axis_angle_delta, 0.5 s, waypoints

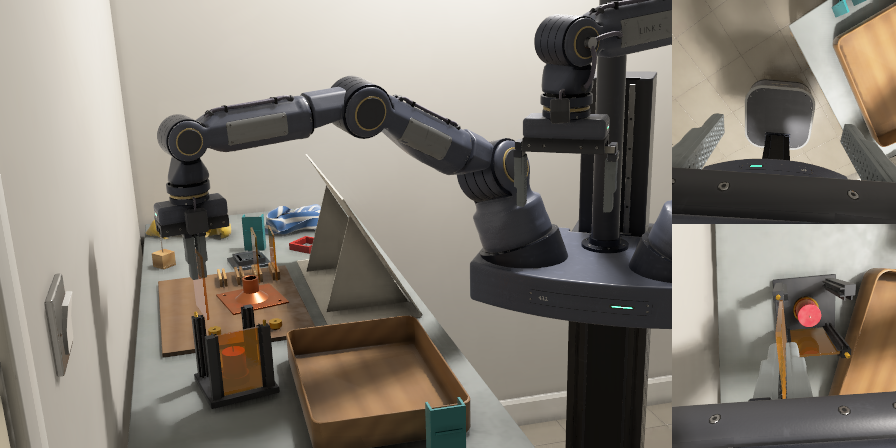R 544 -572 221, -1 0 -100, -73 68 0, 3. L 446 2 354, 0 0 -100, 0 -100 0, 110. Base. Camera 1642 215 700, -86 -41 -30, -42 91 -6

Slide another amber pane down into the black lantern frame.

right position: 1.3 0.6 -1.1; rotation: 0.07 -1.00 -0.02 0.2; gripper: 0.0
left position: 0.0 0.0 0.0; rotation: 0.56 -0.83 0.02 0.1
base: 0.0 0.0 0.0
